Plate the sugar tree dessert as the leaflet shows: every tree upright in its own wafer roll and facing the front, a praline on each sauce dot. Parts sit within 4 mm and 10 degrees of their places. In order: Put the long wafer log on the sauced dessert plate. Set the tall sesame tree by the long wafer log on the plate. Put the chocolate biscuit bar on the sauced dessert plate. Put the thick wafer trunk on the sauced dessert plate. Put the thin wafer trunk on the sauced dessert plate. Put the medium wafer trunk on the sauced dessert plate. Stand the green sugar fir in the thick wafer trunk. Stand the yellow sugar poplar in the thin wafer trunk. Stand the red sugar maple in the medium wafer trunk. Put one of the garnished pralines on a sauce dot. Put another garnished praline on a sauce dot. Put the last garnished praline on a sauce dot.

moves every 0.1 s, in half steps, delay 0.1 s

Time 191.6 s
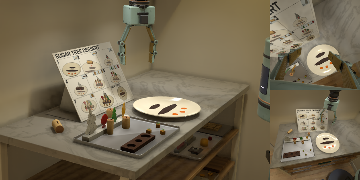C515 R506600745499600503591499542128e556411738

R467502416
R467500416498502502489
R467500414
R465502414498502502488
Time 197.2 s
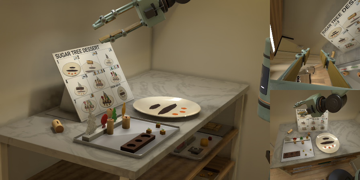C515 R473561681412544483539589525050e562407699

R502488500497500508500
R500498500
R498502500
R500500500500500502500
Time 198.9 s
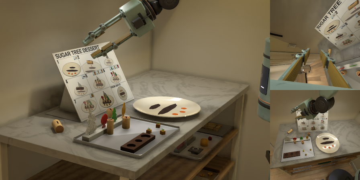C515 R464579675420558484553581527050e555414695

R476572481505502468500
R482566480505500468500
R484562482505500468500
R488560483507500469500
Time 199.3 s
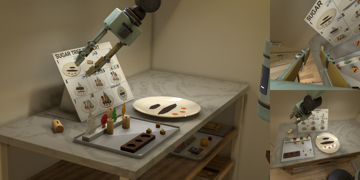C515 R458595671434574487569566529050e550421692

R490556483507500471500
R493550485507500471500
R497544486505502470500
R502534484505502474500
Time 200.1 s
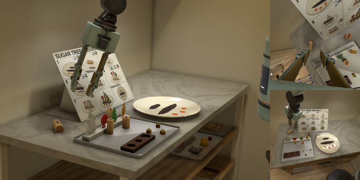C515 R456613664469595494589531532050e541434687

R474544475514498479500
R451558469522496486500
R442560474525496491500
R441550484526500497500
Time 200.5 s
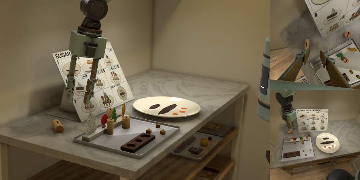C515 R451622659485599504593513535050e534449680

R441542492528502501500
R444534494528502505500
R452526497525502507500
R462516500521502508500
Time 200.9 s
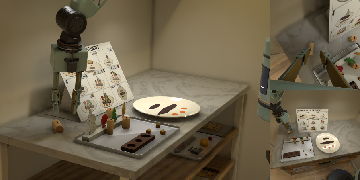C515 R439630657490597522593501536050e527470669

R470512501515500508500
R480508500511500507500
R492504501
hold
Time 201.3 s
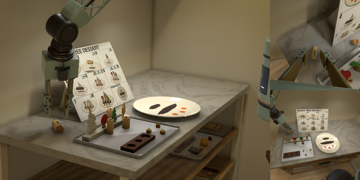C515 R433633657488593534594499535050e525481664

hold
R498502500500500502503
R500506500500500500503
R500510500500500500497
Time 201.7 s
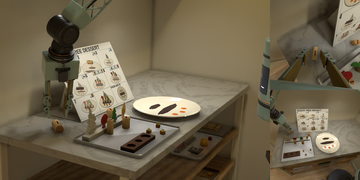C515 R432633657487593534594501535050e526481663

R500510500
R500510500
R500512500
R500514500
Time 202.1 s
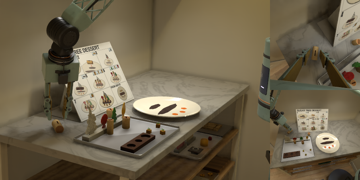C515 R432635657487593535594500535047e525482663

R500512502
R500512502
R500512502500500502503
R500512502500500502503
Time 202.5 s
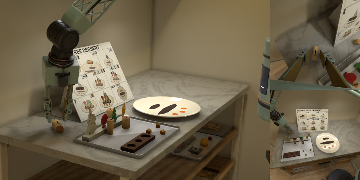C515 R432638657487593535594500535047e525484663

R502510500500500502503
R500512500500500500497
R500512500
R500512500
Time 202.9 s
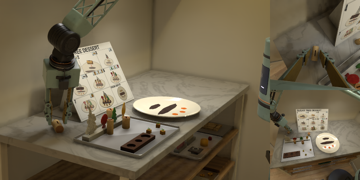C515 R433640657486593535594501535045e524486663

R500510500
R498510500
R498510502500498502497
R498508502
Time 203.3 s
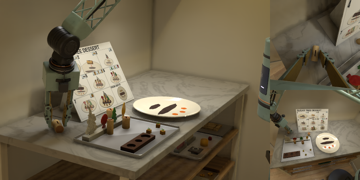C515 R432643657486593535594501535045e524488663

R500506500
R500504500
hold
hold
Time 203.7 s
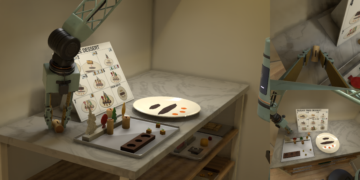C515 R432644657485593534594502535042e524488663

R500500500500500500489
hold
hold
hold
hold
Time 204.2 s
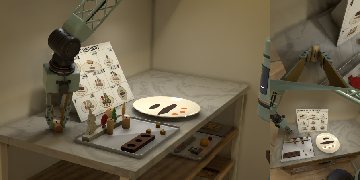C515 R432644657485593534594502535033e524488663

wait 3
R500490500
R502478500
R508462503500502500500
R519456506500504498500
R541460512500506498500
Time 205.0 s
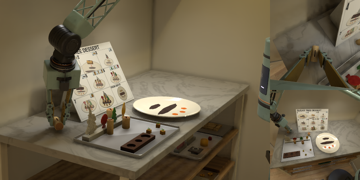C515 R433640658485593535594502535033e525484663

R562472521500510498500
R572478526500512498500
R572480526500512496500
R572484528500514496500
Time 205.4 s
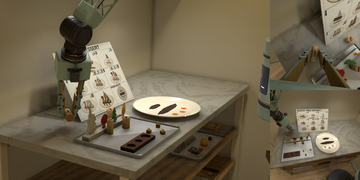C515 R445633661487593535596503529033e529470664

R569488531501514494500
R564494545501516494500
R556498556500518496500
R552500564500520496500
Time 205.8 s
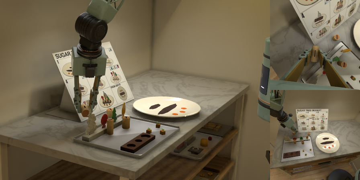C515 R459631668490593535598502520033e532460667

R551500566500522496500
R548498563500522496500
R547498565502520496500
R546500565502520496500
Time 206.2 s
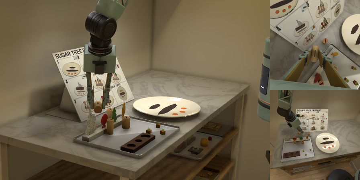C515 R471630681496593536600502505033e533453674

R547500565500520496500
R547500565500520496500
R546500561502520496500
R544500561502520498500
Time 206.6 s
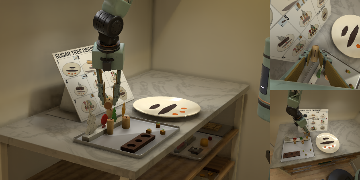C515 R481630695502593536600501491033e532449683

R546498561502520498500
R552498562500520498500
R556502556500518498500
R561502551502516498500
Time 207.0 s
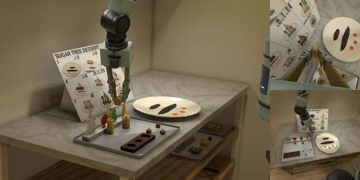C515 R491630708507593535597501477033e532445691

R566500545502514498500
R566500543502514498500
R566502543502514498500
R566502543502514498500
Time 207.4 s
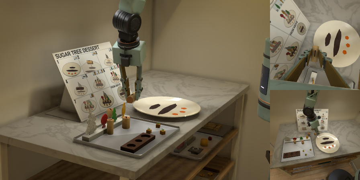C515 R505631718510593535594502466033e533441698

R564502543500516498500
R564502545500516496500
R562504543500514496500
R555514536502510498500
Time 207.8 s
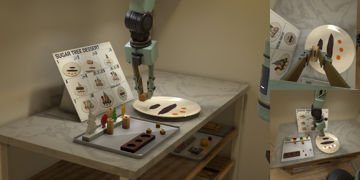C515 R519631727514593533590502456033e534439705

R541522528502506498500
R524526519500504496500
R511522511
R504512504
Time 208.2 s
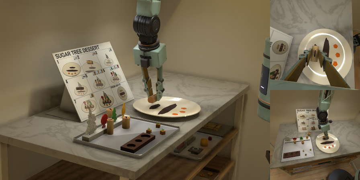C515 R528635733517593533587501452033e532441710

R500504500500500498500
hold
R500500500
hold
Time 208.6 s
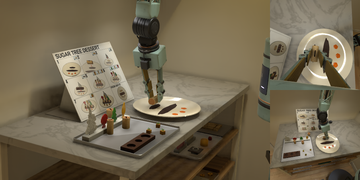C515 R529637734518593533587500451033e531443710

hold
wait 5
R500496500
R500492500
R502488500
